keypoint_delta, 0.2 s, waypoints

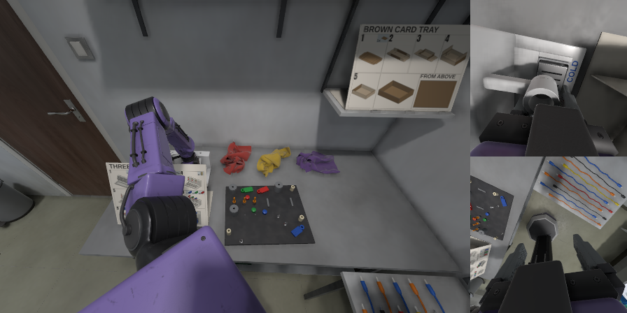R 371 290 -5, 0 100 0, 60 0 -80, 94. L -232 732 590, 2 100 0, -4 0 -100, 48. Base. Head 53 45. Camera 782, 0 71 70, 100 0 0

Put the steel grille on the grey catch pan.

R500500499 L498503499504500508503500492 B500500500
